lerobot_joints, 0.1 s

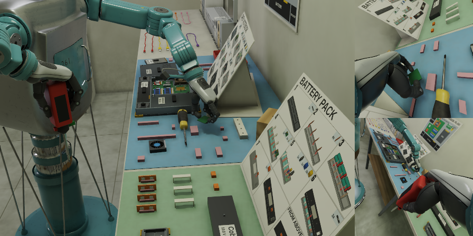R joints 3 63 48 118 111 -102 -24, 335 -395 239, -2 15 -99, 62 78 10, 35, tips 15 13 124, 21 63 125, 5 64 125. L joints 87 12 -92 75 56 -51 44, 601 -36 38, -2 -4 -100, -86 51 0, 18, tips 17 -24 107, 18 -69 108, 6 -45 64. Torso joints 249. Base. Camera 818 -1144 624, -24 86 -45, 97 24 -5
{"right_j1.pos": 2.5, "right_j2.pos": 62.6, "right_j3.pos": 48.2, "right_j4.pos": 117.8, "right_j5.pos": 111.0, "right_j6.pos": -102.2, "right_j7.pos": -23.8, "right_grip.pos": 37, "right_thumb_x.pos": 15.3, "right_thumb_y.pos": 13.3, "right_thumb_z.pos": 124.2, "right_index_x.pos": 21.1, "right_index_y.pos": 63.5, "right_index_z.pos": 125.4, "right_middle_x.pos": 5.3, "right_middle_y.pos": 63.9, "right_middle_z.pos": 125.3, "left_j1.pos": 87.0, "left_j2.pos": 11.7, "left_j3.pos": -92.2, "left_j4.pos": 74.5, "left_j5.pos": 56.1, "left_j6.pos": -50.7, "left_j7.pos": 43.7, "left_grip.pos": 18, "left_thumb_x.pos": 16.6, "left_thumb_y.pos": -24.1, "left_thumb_z.pos": 106.6, "left_index_x.pos": 17.5, "left_index_y.pos": -68.5, "left_index_z.pos": 107.6, "left_middle_x.pos": 6.2, "left_middle_y.pos": -44.9, "left_middle_z.pos": 63.7, "t1.pos": 249.5, "forward.pos": 0.0, "left.pos": 0.0, "turn_left.pos": 0.0}

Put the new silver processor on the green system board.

{"right_j1.pos": 2.7, "right_j2.pos": 62.9, "right_j3.pos": 48.4, "right_j4.pos": 117.8, "right_j5.pos": 111.2, "right_j6.pos": -102.3, "right_j7.pos": -23.5, "right_grip.pos": 21, "right_thumb_x.pos": 18.3, "right_thumb_y.pos": 57.2, "right_thumb_z.pos": 110.2, "right_index_x.pos": 19.2, "right_index_y.pos": 35.0, "right_index_z.pos": 111.6, "right_middle_x.pos": 4.9, "right_middle_y.pos": 47.6, "right_middle_z.pos": 118.1, "left_j1.pos": 86.6, "left_j2.pos": 17.2, "left_j3.pos": -92.2, "left_j4.pos": 82.1, "left_j5.pos": 62.1, "left_j6.pos": -47.3, "left_j7.pos": 35.9, "left_grip.pos": 14, "left_thumb_x.pos": 16.6, "left_thumb_y.pos": -26.0, "left_thumb_z.pos": 105.8, "left_index_x.pos": 18.1, "left_index_y.pos": -64.5, "left_index_z.pos": 106.3, "left_middle_x.pos": 6.1, "left_middle_y.pos": -44.9, "left_middle_z.pos": 63.6, "t1.pos": 248.3, "forward.pos": 0.0, "left.pos": 0.2, "turn_left.pos": 0.0}
